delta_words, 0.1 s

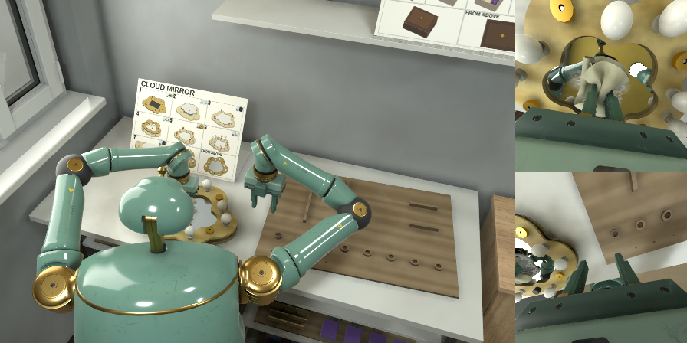R 41 1021 1045, 0 100 0, 94 0 -35, 50. L -220 1113 1127, 0 100 0, 98 0 -18, 14. Base. Camera 1163, 1 65 76, 100 -2 0

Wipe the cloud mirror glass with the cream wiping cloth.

R right 0 tipaway 0 L down 1 tipaway 0 close 5 B500500500
